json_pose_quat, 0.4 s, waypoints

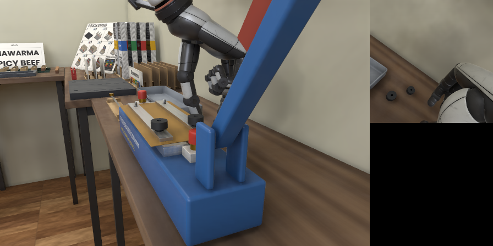R 666 -29 61, 1 0 -100, 100 -1 1, 18, tips 21 38 177, 22 94 178, 9 62 105, -14 57 94, -30 56 85. Base. Camera 411 -507 205, 37 88 -31, 92 -39 0
{"arm": {"position": [0.666, -0.029, 0.061], "rotation": [0.002, 0.711, 0.703, 0.004], "gripper": 0.018, "thumb": [0.021, 0.038, 0.177], "index": [0.022, 0.094, 0.178], "middle": [0.009, 0.062, 0.105], "ring": [-0.014, 0.057, 0.094], "little": [-0.030, 0.056, 0.085]}, "base": [0.000, 0.000, 0.000]}

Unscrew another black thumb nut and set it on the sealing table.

{"arm": {"position": [0.630, -0.091, 0.112], "rotation": [-0.001, 0.768, 0.640, -0.001], "middle": [0.009, 0.062, 0.106], "ring": [-0.014, 0.057, 0.093]}}
